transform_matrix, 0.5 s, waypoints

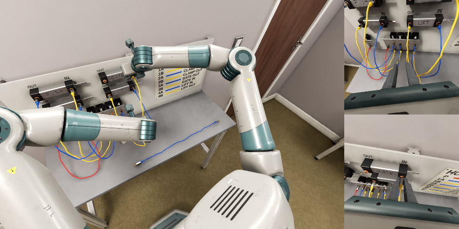R 779 -78 381, 69 -1 -72, -1 -100 1, 14. L 578 65 254, 69 17 -70, 25 -97 0, 27. Base. Camera 111 124 868, 54 -38 -75, -51 -85 6
right matrix: 0.721 -0.008 0.693 0.779 -0.002 -1.000 -0.010 -0.078 0.693 0.006 -0.721 0.381; gripper: 0.014
left matrix: 0.682 0.246 0.689 0.578 0.175 -0.969 0.173 0.065 0.710 0.002 -0.704 0.254; gripper: 0.027
base: 0.000 0.000 0.000

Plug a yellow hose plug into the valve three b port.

right matrix: 0.712 -0.007 0.702 0.791 -0.002 -1.000 -0.007 -0.078 0.702 0.004 -0.712 0.381; gripper: 0.000
left matrix: 0.683 0.246 0.688 0.579 0.175 -0.969 0.173 0.065 0.709 0.002 -0.705 0.253
